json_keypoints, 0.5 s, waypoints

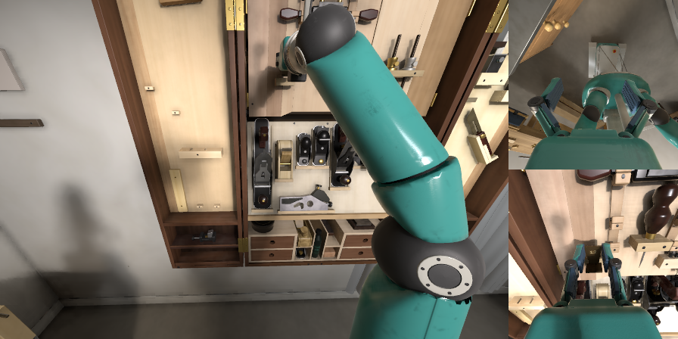R 411 -492 1611, 71 -71 5, -71 -71 0, 29. L 415 197 1230, 0 0 -100, 0 -100 0, 96. Camera 124 -67 1541, 63 -66 -42, -73 -69 0
{"right": {"points": [326.0, -407.0, 1605.3, 428.0, -474.5, 1611.0, 393.6, -508.9, 1611.1]}, "left": {"points": [414.6, 197.3, 1350.0, 414.5, 139.3, 1230.0, 414.5, 255.3, 1230.0]}}

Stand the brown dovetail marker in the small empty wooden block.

{"right": {"points": [357.7, -438.6, 1599.7, 457.0, -507.7, 1614.8, 426.7, -538.0, 1614.7]}, "left": {"points": [414.5, 197.1, 1350.2, 414.5, 139.1, 1230.2, 414.4, 255.1, 1230.2]}}
